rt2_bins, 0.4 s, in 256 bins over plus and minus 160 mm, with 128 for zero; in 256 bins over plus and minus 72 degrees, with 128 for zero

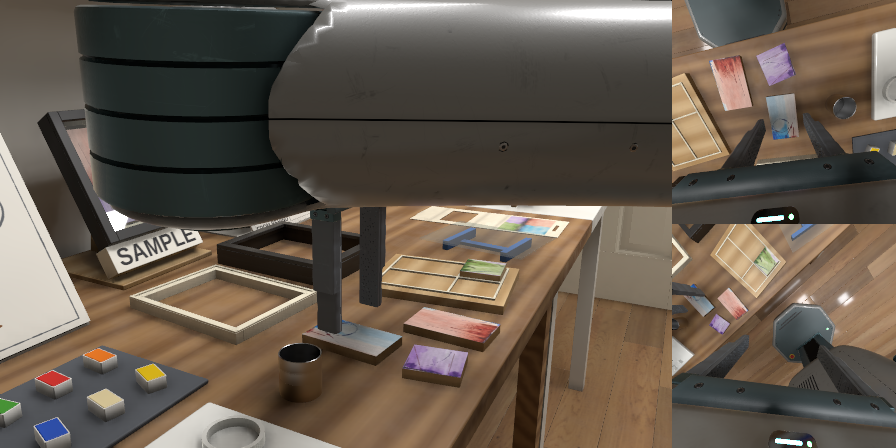R 273 -1 232, 0 0 -100, -76 -65 1, 128. L 527 166 45, 0 0 -100, 7 100 0, 71. Base. Camera 243 695 297, 48 -84 -26, -87 -49 -1

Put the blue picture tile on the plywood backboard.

0 128 128 128 128 128 128 0 128 126 107 128 128 126 114 128 128 128
